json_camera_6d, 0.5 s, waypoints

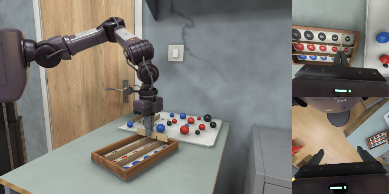R -492 -248 506, -1 98 21, 90 -8 43, 110. L 13 125 725, 4 99 17, 66 -15 74, 2. Base. Camera 336, 1 -98 -21
{"right": {"position": [-0.492, -0.248, 0.506], "rotation": [-0.436, -0.193, 0.879, 0.900, -0.084, 0.428], "gripper": 0.110}, "left": {"position": [0.013, 0.125, 0.725], "rotation": [-0.750, -0.082, 0.656, 0.660, -0.148, 0.737], "gripper": 0.002}, "base": [0.000, 0.000, 0.000]}

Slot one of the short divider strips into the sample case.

{"right": {"position": [-0.492, -0.248, 0.506], "rotation": [-0.436, -0.192, 0.879, 0.900, -0.084, 0.428], "gripper": 0.110}, "left": {"position": [0.011, 0.135, 0.728], "rotation": [-0.751, -0.099, 0.653, 0.660, -0.151, 0.736], "gripper": 0.000}, "base": [0.000, 0.000, 0.000]}
